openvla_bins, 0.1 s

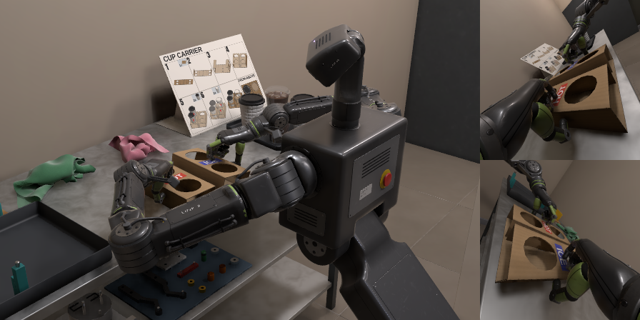R -61 14 1786, -42 86 29, -87 -29 -40, 30, tips 16 16 107, 16 77 107, 7 43 74, -10 40 66, -22 39 60. L -205 80 1658, 11 61 78, -24 78 -58, 30, tips 16 -16 107, 16 -78 107, 6 -43 74, -10 -40 66, -21 -39 60. Base. Camera 842, 0 -90 -44

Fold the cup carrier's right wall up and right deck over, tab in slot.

127 129 127 128 128 128 78 128 128 128 128 129 128 128 128 128 128 128 128 128 128 128 128 128 128 128 128 128 76 128 128 128 128 128 128 128 128 128 128 128 128 128 128 128 128 128 128
